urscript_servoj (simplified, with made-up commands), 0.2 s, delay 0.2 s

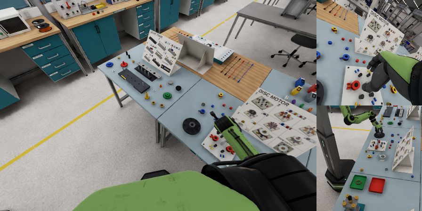R joints -17 39 105 -88 96, 324 -456 147, 0 0 -100, 10 -100 0, 48, tips 15 15 125, 24 79 126, 7 77 125, -10 40 66. Torso joints 912. Base. Head -10 56. Camera 120 -13 854, 55 -10 -83, -18 -98 0
servoj([-0.2996, 0.6745, 1.8304, -1.5334, 1.6769])
rq_move(128)
set_thumb([0.015, 0.015, 0.125])
set_index([0.024, 0.079, 0.126])
set_middle([0.007, 0.077, 0.125])
set_ring([-0.010, 0.040, 0.066])
set_torso([0.912])
set_base([0.000, 0.000, 0.0000])
set_head([-0.1777, 0.9813])

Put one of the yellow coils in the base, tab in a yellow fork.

rq_move(66)
set_thumb([0.015, -0.012, 0.123])
set_index([0.016, 0.105, 0.124])
set_middle([0.006, 0.045, 0.078])
set_base([0.000, 0.000, 0.0003])
